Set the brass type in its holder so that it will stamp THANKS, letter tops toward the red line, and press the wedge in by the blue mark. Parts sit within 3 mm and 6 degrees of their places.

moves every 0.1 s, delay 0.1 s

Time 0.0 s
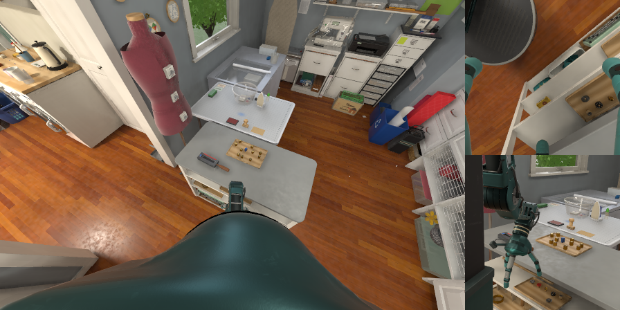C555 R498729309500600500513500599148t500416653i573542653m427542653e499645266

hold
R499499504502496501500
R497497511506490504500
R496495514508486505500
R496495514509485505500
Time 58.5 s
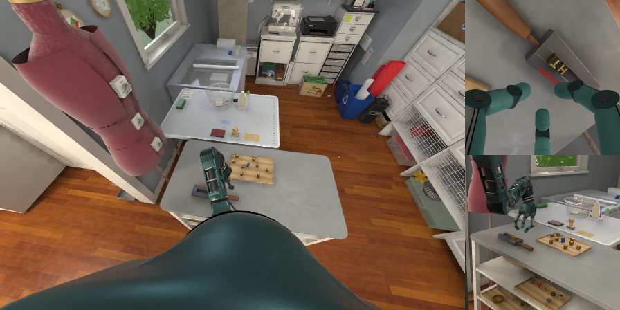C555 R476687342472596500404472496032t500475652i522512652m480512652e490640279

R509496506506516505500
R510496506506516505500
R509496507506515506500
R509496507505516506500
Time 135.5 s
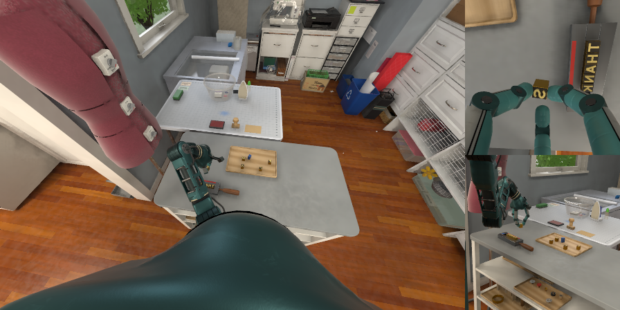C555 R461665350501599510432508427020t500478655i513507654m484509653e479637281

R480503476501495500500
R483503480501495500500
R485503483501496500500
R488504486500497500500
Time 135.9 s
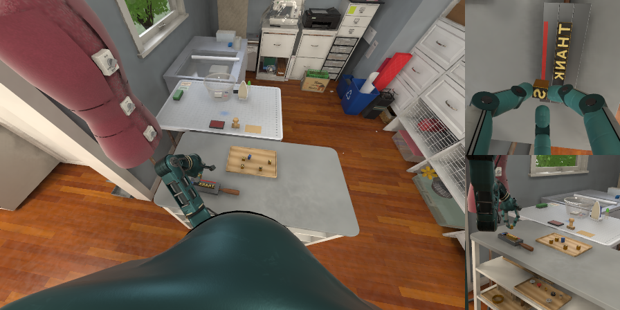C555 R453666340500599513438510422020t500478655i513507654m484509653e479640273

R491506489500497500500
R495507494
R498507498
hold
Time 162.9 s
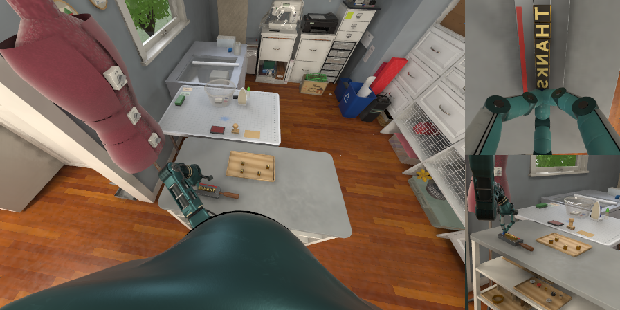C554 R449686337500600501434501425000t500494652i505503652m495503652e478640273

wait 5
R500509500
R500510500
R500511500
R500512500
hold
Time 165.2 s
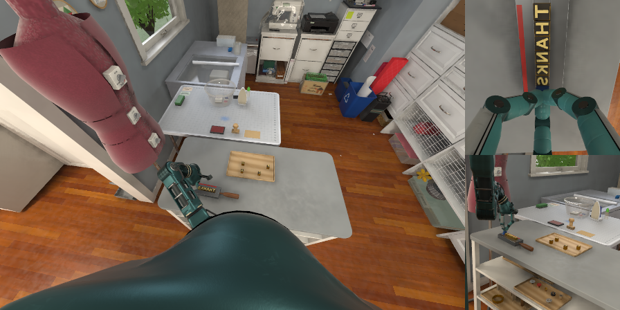C555 R449685337500600501434500425000t500494652i505503652m495503653e478640273

R499500501t500522484i471483473m530482472
R498500501t500507493i487492488m514492487
R497500500t500488499i508505498m492505498
R497500500t500482501i516509500m484509500
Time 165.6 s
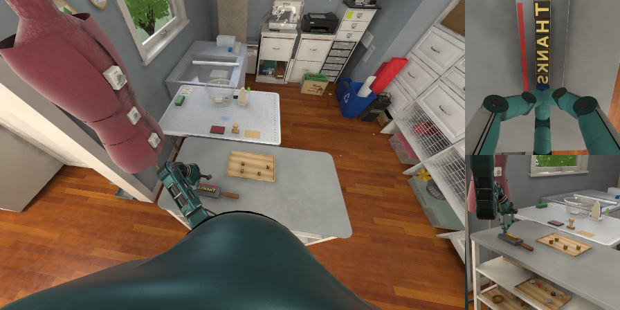C555 R448685337500600500434500425000t500492651i506503651m494503652e477640273

R497500500
R497500501i510506502
hold
hold
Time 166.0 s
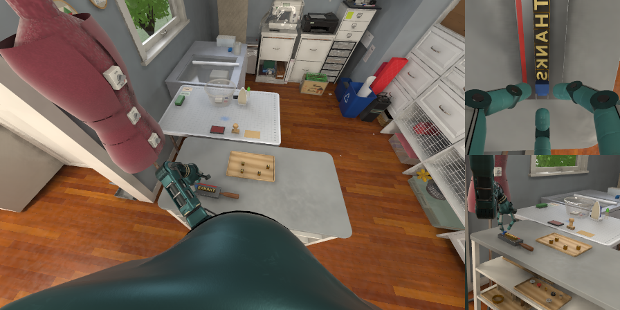C555 R447685337500600501434500425031t500475652i521512652m480512652e476639274

hold
R501502500
R501504500
R500505500499499500500
R500505500
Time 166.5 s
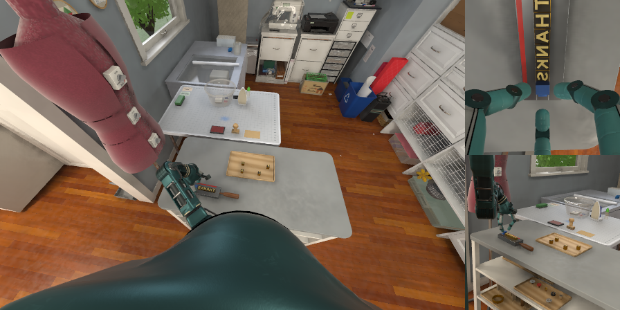C555 R447686337500600501433500425033t500475652i521512652m479512652e477639274

R500505500
R500505500
R499504500
R499503500
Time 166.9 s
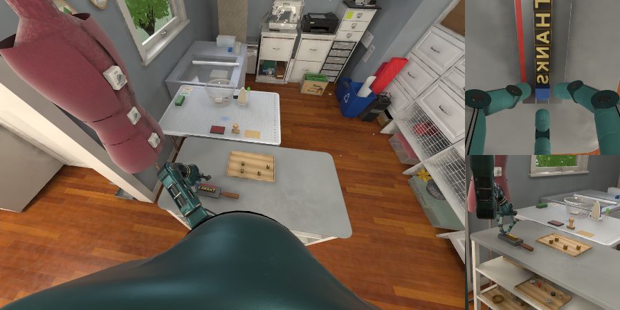C555 R447688337500600500434500425033t500475652i521512652m479512652e477639274

hold
R500500500
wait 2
Rt500505500i497498500
hold
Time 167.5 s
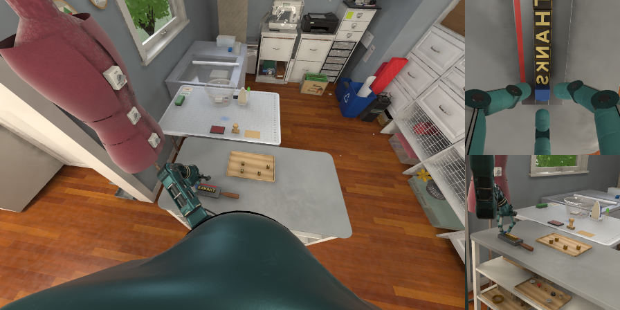C555 R447689337500600500434500425033t500475652i521512652m479512652e477639274

hold
Ri497498500
Ri497498500
hold
Ri497498500
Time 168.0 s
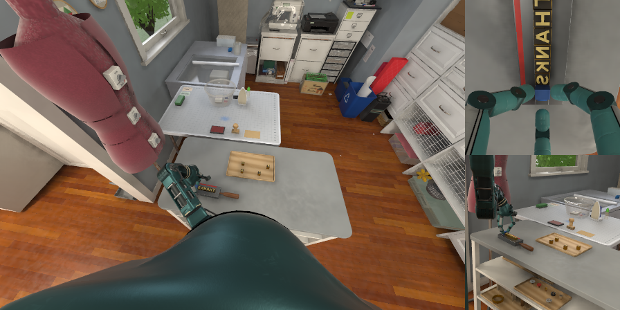C555 R447689337500600500434500425026t500480652i517510652m479512652e477639274

hold
Ri497498500
Ri497498500
Ri497498500
Ri497498500
Ri497498500
Rt500501501
R500499500i496498499
Rt500502501i495497498
R500499500t500502500i494496497
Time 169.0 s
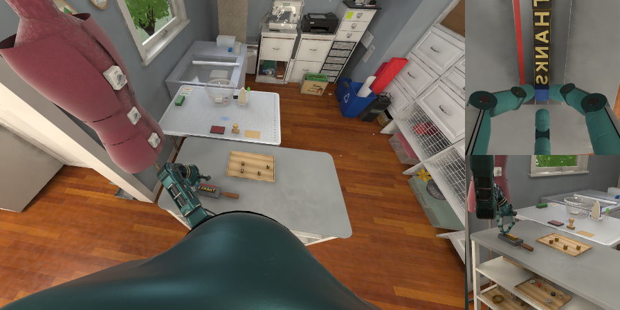C555 R447688337500600500434500425025t500480653i515509654m479512652e477639274

Rt500502499i493496497
Rt500502497
Rt500500498
R500499501t500500498i493496497
hold
Rt500501501i495497498
Rt500502502i493496497
R500499500t500503501
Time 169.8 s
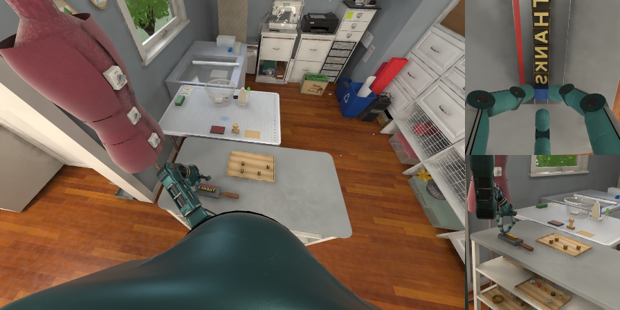C555 R447688337500600500434500425024t500480652i514508654m479512652e477639274

Rt500503501
R501499499t500503499
Rt500503498
R500499500
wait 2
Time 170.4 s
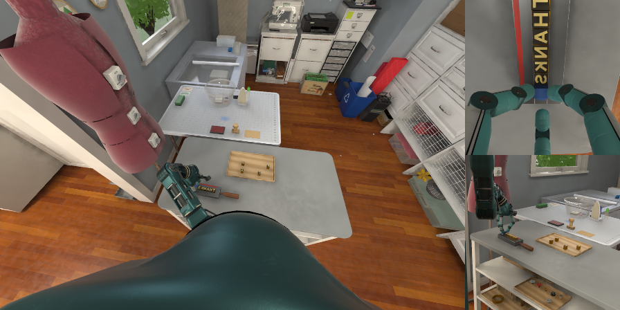C555 R447688337500600500434500425024t500480653i513508654m479512652e477639273

Rt500496499i503502500
hold
Rt500496499i503502500
Rt500494500i503502500
Rt500497501i503502500
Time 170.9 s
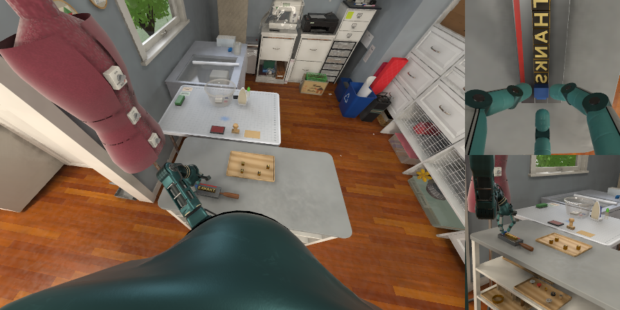C555 R447687337500600500434500425030t500475652i517510654m479512652e477639273

Ri503502500
Rt500501500i503502499
Ri503502500
Ri503502500
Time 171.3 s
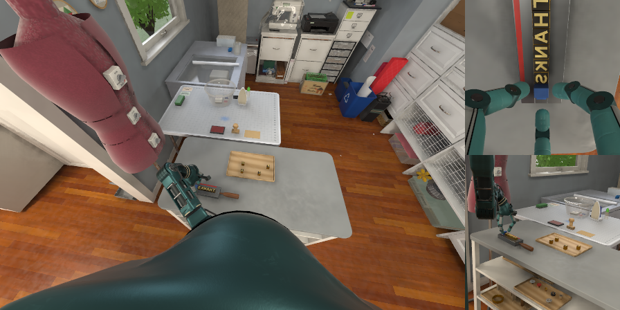C555 R447687337500600500434500425033t500474653i520511654m479512652e477639273

Rt500501500i502501499
hold
Ri500500499
Rt500498500i502501499m497502500
R501495500t500492500i507504500m492504500
R501490500t500487500i511507500m488507500
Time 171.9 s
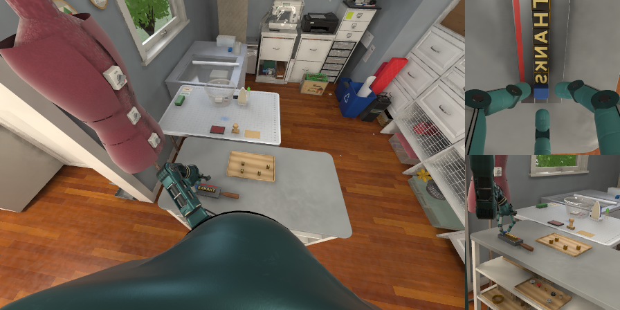C555 R447687337500600500434500425035t500474653i522513653m478512652e477639273

R500485500t500484500i514508500m485508500
R500481500t500483500i515509500m484509500
R504478500t500483500i516509500m484509500
R511476500500499500500t500483500i516509500m484509500
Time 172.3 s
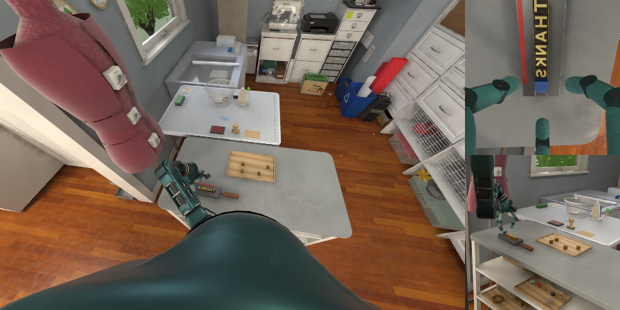C555 R447681337500600500434500425069t500456653i537521653m463521652e476639274

R519477499t500483500i516509500m484509500
R525480497500498500500t500482500i516509500m484509500
R526484497t500482500i516509500m484509500
R524486497500498499500t500483499i516509499m484509499
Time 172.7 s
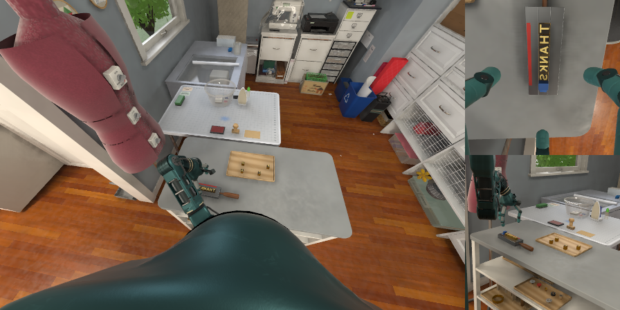C555 R456671336500600500436500423121t500431653i559534653m441534653e480640273

R520488497500498499500t500491500i511507499
R517490498t500495500
R514491499500499500500t500497500m498501500
R511492499
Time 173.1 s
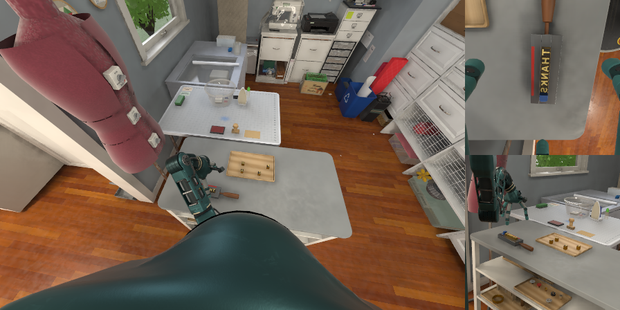C555 R465665335500600501437500422148t500417653i573542652m428542652e483641273

R507496500
hold
R500500500
hold
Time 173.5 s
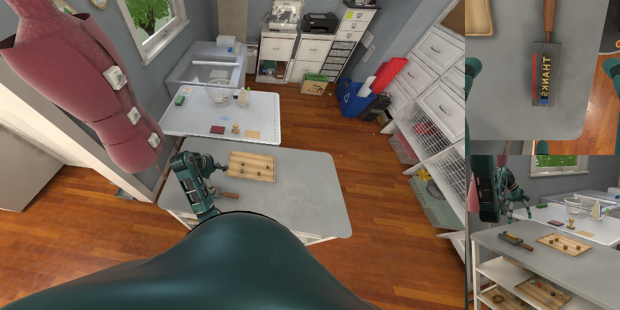C555 R467664335500600500438500422148t500415652i573542652m427542652e484641273

hold
hold
hold
hold
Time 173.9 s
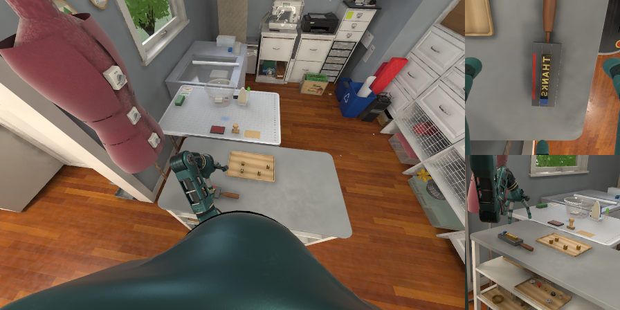C555 R467664335500600500438500422148t500415652i573542652m427542652e484641273

hold
hold
hold
hold
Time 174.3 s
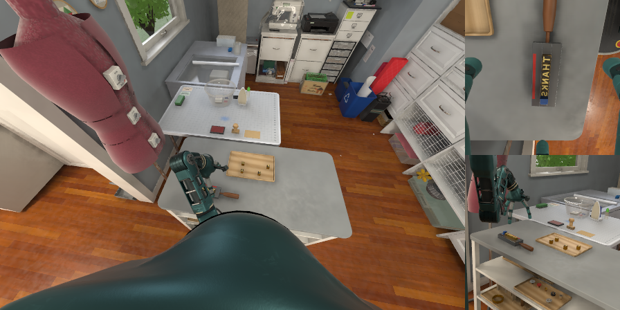C555 R467664335500600500438500422148t500415652i573542652m427542652e484641273

done
